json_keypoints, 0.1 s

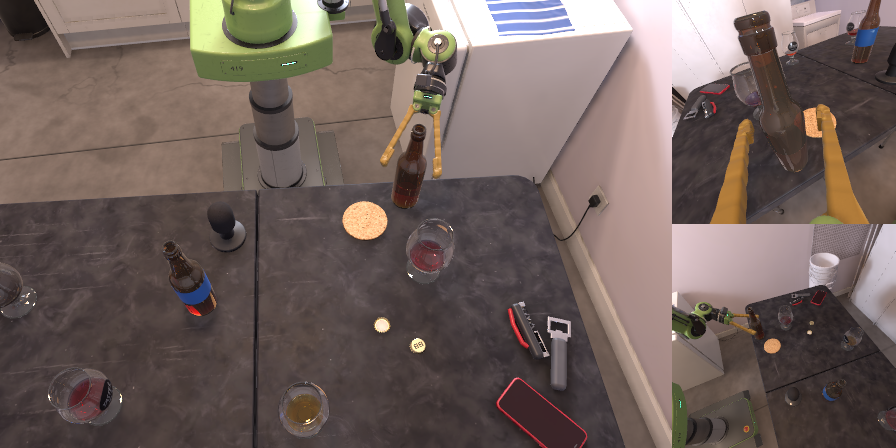R 622 281 119, 83 -38 -42, -42 -91 0, 96. Camera 1235 26 962, -51 8 -86, 15 99 0
{"arm": {"points": [522.8, 326.1, 169.2, 646.0, 333.2, 119.2, 597.8, 228.2, 118.9]}}

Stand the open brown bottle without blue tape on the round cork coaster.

{"arm": {"points": [522.2, 326.1, 153.5, 637.0, 315.1, 103.2, 605.4, 246.4, 103.0]}}
